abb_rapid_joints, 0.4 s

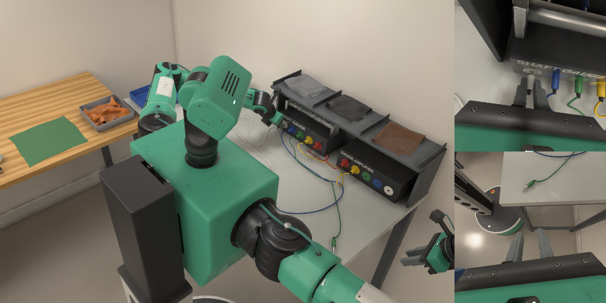R joints 85 86 -92 110 124 -76 -81, 443 -391 985, -10 59 -80, 99 15 -1, 26. L joints 83 56 -102 96 53 -47 58, 710 352 891, 60 -1 -80, 0 -100 1, 12. Torso joints 641. Base. Camera -343 -571 1891, 49 59 -64, 77 -64 0
T_ROB_R: MoveAbsJ [84.7,85.7,-91.8,110.1,123.5,-75.8,-80.6], vmax, fine, tool0;
T_ROB_R: g_MoveTo 25.6;
T_ROB_L: MoveAbsJ [83.4,56.4,-102.3,96.3,52.5,-47.5,57.7], vmax, fine, tool0;
T_ROB_L: g_MoveTo 12.2;
Set_torso [640.9];
Set_base [0.0,0.0,0.0];

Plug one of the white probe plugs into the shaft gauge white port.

T_ROB_R: MoveAbsJ [84.7,85.6,-91.8,110.0,123.5,-75.8,-80.6], vmax, fine, tool0;
T_ROB_L: MoveAbsJ [83.0,55.6,-102.1,94.9,51.7,-46.7,58.3], vmax, fine, tool0;
T_ROB_L: g_MoveTo 0.0;
